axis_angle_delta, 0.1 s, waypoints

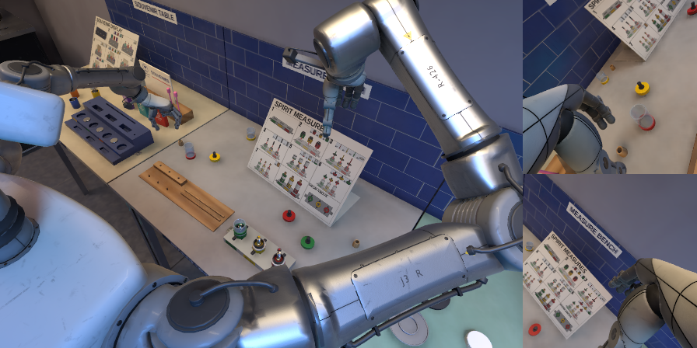R 600 -207 500, 0 0 -100, 100 0 0, 104, tips 9 -10 133, 25 112 135, 7 113 135, -11 113 131. L 729 473 136, 0 0 -100, -71 70 0, 58, tips 13 -14 134, 25 -88 135, 7 -88 135, -11 -44 71. Base. Camera 30 -334 892, 61 33 -72, 48 -88 1

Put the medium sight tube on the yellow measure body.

right position: 0.0 0.2 0.0; rotation: -0.82 -0.57 -0.01 0.1; thumb: 0.0 0.0 0.0
left position: 0.0 0.1 -0.1; rotation: -0.14 0.35 -0.93 0.5; gripper: 5.8; thumb: 0.0 -0.1 0.0; index: 0.0 0.0 0.0; middle: -0.1 0.0 0.0; ring: 0.0 0.0 0.0
base: 2.5 8.7 -12.6
